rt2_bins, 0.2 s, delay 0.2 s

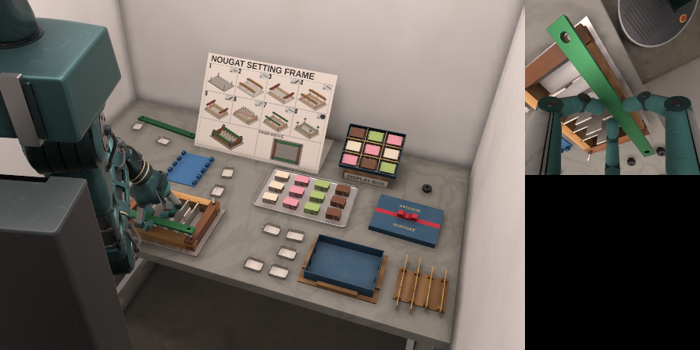R 434 35 68, 5 2 -100, -26 97 0, 26, tips 0 -20 134, 21 12 136, -17 10 135. Base. Camera -507 -355 1012, 77 9 -63, 11 -99 0

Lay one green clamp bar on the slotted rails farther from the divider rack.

0 128 127 127 127 126 129 235 128 128 128 128 128 128 128 128 128 128 128 128
